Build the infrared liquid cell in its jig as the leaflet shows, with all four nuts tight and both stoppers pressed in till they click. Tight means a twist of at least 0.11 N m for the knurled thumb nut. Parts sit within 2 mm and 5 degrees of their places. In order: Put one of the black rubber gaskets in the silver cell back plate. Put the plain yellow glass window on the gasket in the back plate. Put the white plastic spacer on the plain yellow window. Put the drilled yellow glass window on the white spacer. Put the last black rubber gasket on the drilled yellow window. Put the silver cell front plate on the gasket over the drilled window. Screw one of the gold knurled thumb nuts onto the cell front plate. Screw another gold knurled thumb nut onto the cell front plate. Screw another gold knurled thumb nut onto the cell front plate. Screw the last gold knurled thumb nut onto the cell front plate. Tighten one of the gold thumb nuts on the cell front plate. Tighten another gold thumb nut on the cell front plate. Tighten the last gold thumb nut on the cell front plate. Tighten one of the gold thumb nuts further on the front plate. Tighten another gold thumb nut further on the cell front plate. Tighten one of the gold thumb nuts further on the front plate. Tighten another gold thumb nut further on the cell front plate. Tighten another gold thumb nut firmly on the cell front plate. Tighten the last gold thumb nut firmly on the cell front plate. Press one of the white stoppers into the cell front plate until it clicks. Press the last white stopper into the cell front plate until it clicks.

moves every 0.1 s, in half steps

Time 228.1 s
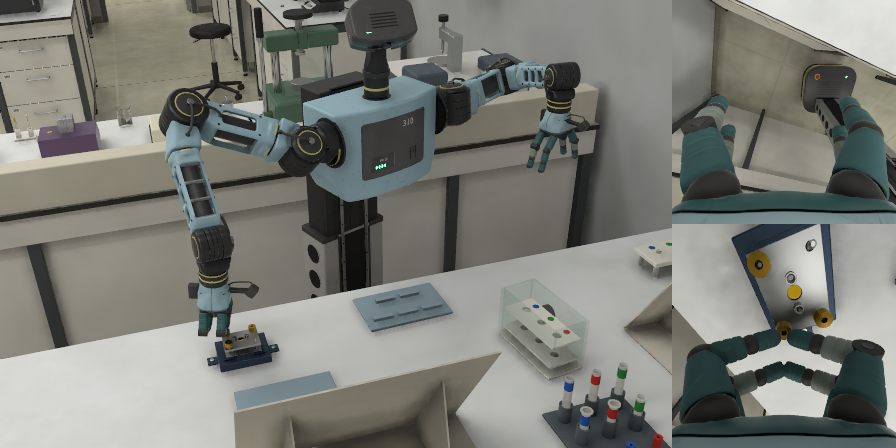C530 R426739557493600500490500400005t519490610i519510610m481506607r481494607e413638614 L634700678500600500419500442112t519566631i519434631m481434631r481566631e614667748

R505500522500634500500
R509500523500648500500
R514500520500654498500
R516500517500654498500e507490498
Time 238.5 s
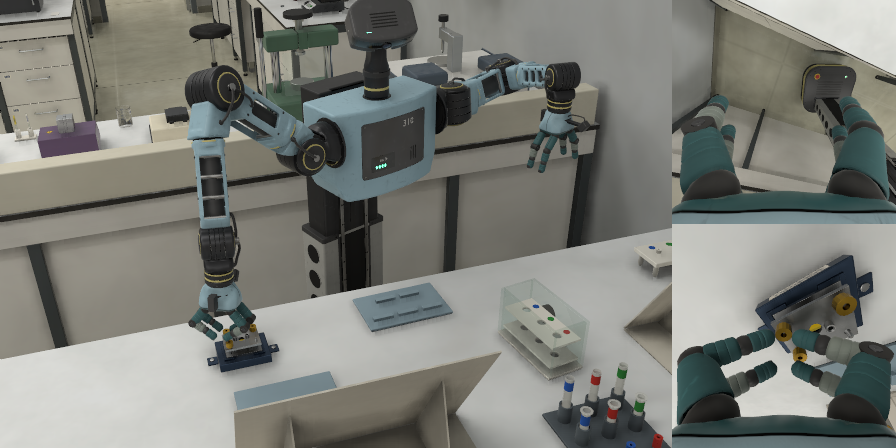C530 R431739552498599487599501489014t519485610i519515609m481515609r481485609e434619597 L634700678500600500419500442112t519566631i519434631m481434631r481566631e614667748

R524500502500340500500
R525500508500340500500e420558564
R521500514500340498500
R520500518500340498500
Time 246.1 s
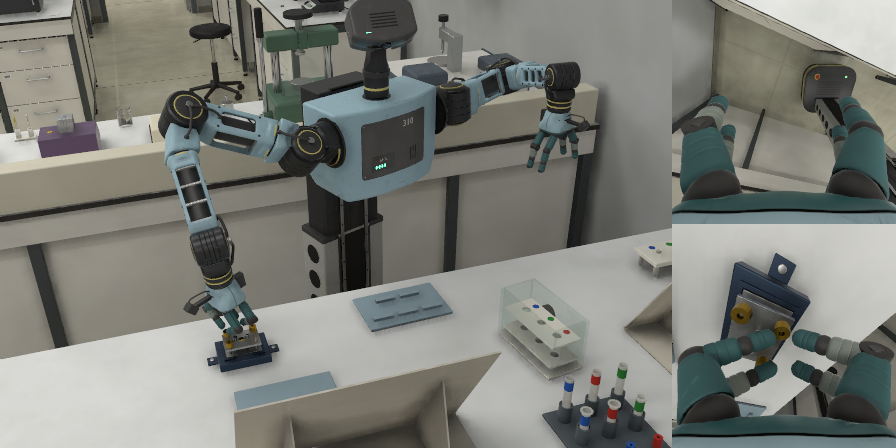C530 R434740561509599510425501566014t519485609i519515609m481515609r481485609e412639614 L634700678500600500419500442112t519566631i519434631m481434631r481566631e614667748

R476498513500340502500
R475498508500340502500
R474500504501340502500
R474500498501340502500
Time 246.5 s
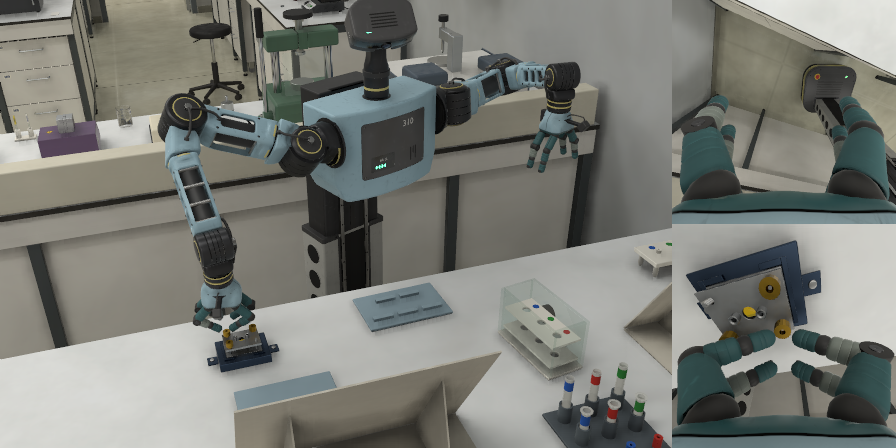C530 R430740562498599513401500485014t519485609i519515609m481515609r481485609e412640614 L634700678500600500419500442112t519566631i519434631m481434631r481566631e614667748

R475500492502340500500t500505500i500495500m500495500r500505500e498506501
R479500486502340500500e497506505
R482500483502346500500t500505500r500505500
R487498484500384502500t500503500i500495500m500495500r500505500
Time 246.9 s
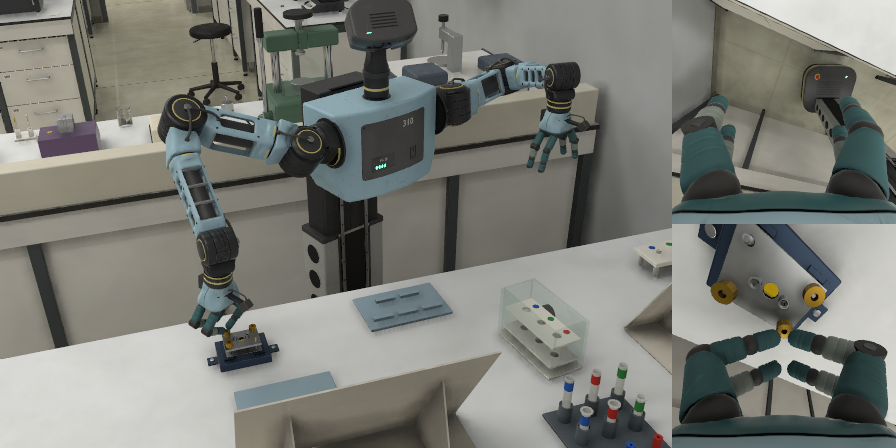C530 R427740560488599507447500415005t519490609i519511609m481511609r481490609e411641614 L634700678500600500419500442112t519566631i519434631m481434631r481566631e614667748

R494500490500426500500t500499500i500500501m500495500r500505500
R499500496500462500500r500505500
R500502500500488500500t500501499i500499499m500499500r500500499
R504502507500538500500t500503499i500496498m500498498r500502498
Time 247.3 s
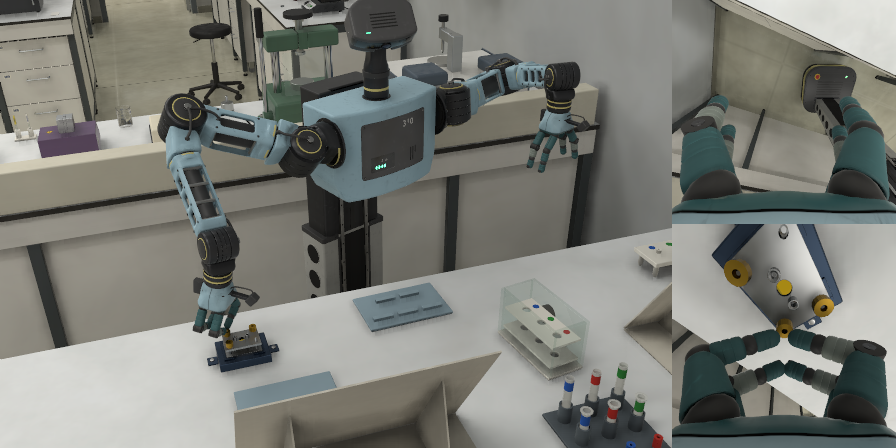C530 R426740559487599504467499406005t519490609i519511609m481507609r481493609e411641615 L634700678500600500419500442112t519566631i519434631m481434631r481566631e614667748

R509502515500590500500t500505497i500493495m500495495r500505495
R514500518500630500500t500506496i500491494m500494494r500507494e500504494
R518500517500650500500r500506495e499504496
R521500514500656500500m500495496e499504498
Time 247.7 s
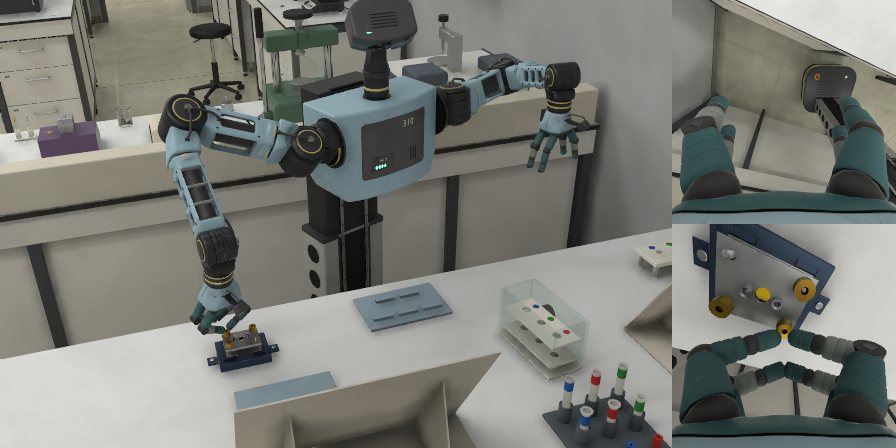C530 R428740561492599511416499446005t519490609i519511609m481506607r481495607e411641614 L634700678500600500419500442112t519566631i519434631m481434631r481566631e614667748

R525500508500658500500m500495497
R524502502500658500500
R525502498500658498500
R522500493500658498500
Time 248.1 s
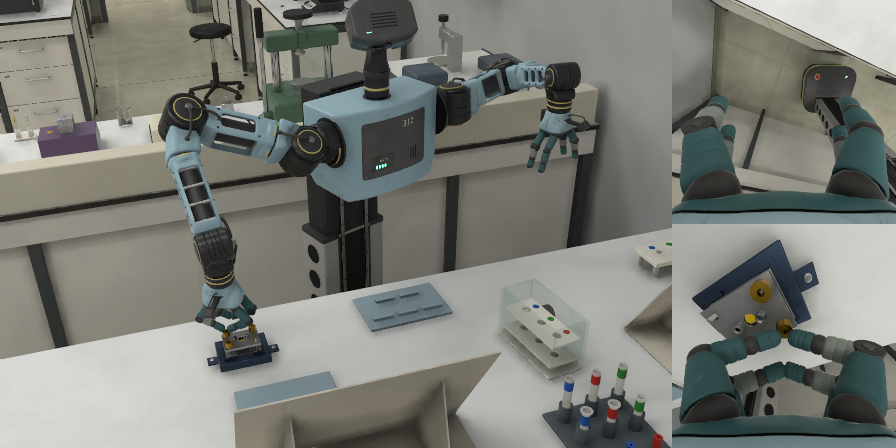C530 R433740562504599512404500529005t519490609i519511609m481506607r481495607e412640613 L634700678500600500419500442112t519566631i519434631m481434631r481566631e614667748

R519500488500656498500e503490503
R517500484500656498500e505488503
R511502480500658500500e508484502
R505500479500658500500e511478499
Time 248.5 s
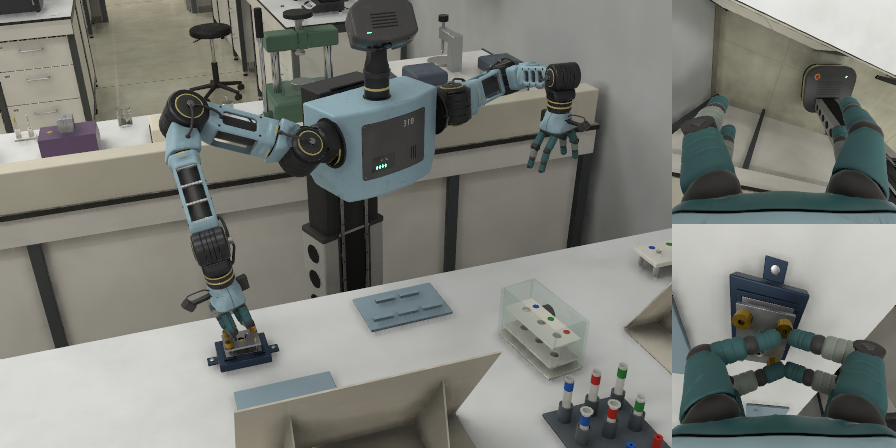C530 R436740559512599505459500591005t519490609i519511609m481506607r481495607e413638614 L634700678500600500419500442112t519566631i519434631m481434631r481566631e614667748

R502500478500658500500e514472495
R495500478499658498500
R489500479499658498500
R484500482499658498500
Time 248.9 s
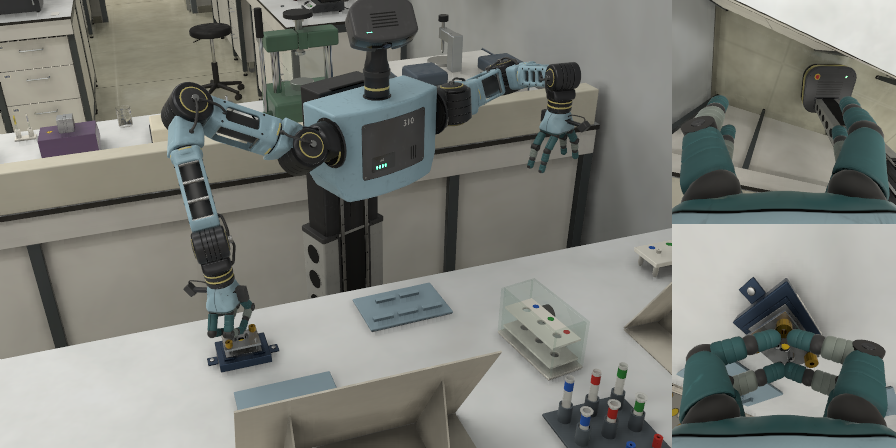C530 R436740554512599494543500590005t519490609i519511609m481506607r481495607e415634612 L634700678500600500419500442112t519566631i519434631m481434631r481566631e614667748

R479500486500658500500
R476500490500658500500e549450461
R474500496500658500500
R473502501498658500500
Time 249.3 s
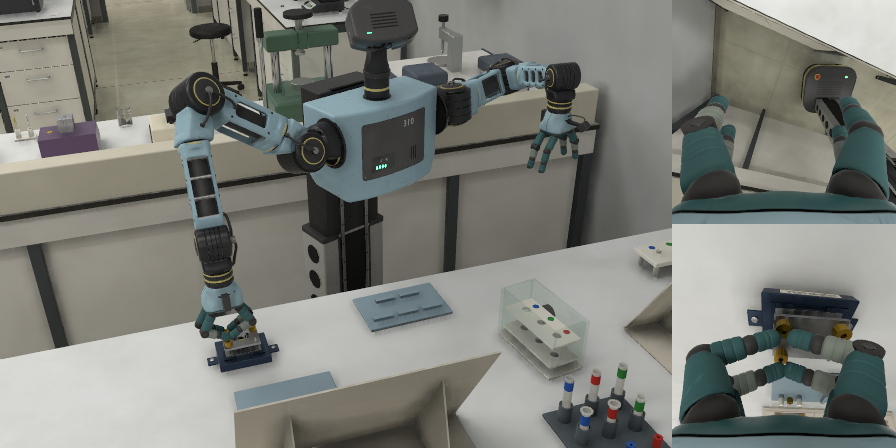C530 R432740551503599487597500526005t519490609i519511609m481506607r481495607e422626606 L634700678500600500419500442112t519566631i519434631m481434631r481566631e614667748

R472502505498658500500
R474502512498658500500
R477502517500658500500
R480502522500656500500
